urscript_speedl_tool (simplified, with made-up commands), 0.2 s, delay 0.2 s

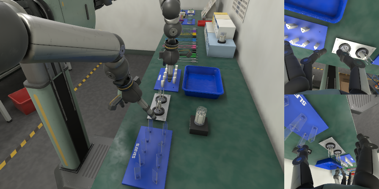R -28 464 561, 24 93 28, -75 0 66, 126, tips 0 -75 145, 23 74 147, 0 74 147, -23 74 147. L 122 452 787, 0 100 5, -7 5 -100, 26, tips 0 22 145, 23 -103 129, 0 -21 147, -23 -102 129. Base. Camera 568, -2 58 81, 100 3 0

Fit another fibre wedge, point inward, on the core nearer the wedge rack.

right: speedl(in_tool([-0.002, 0.001, 0.000, 0.00, 0.00, 0.00]), a=5)
right: rq_move(0)
right: set_thumb([0.000, 0.000, 0.000])
right: set_index([0.000, 0.000, 0.000])
right: set_middle([0.000, 0.000, 0.000])
right: set_ring([0.000, 0.000, 0.000])
left: speedl(in_tool([0.067, -0.159, 0.044, 0.02, -0.01, -0.22]), a=5)
left: rq_move(203)
left: set_thumb([0.000, 0.000, 0.000])
left: set_index([0.000, 0.000, 0.000])
left: set_middle([0.000, 0.000, 0.000])
left: set_ring([0.000, 0.000, 0.000])
set_base([0.000, 0.000, 0.00])
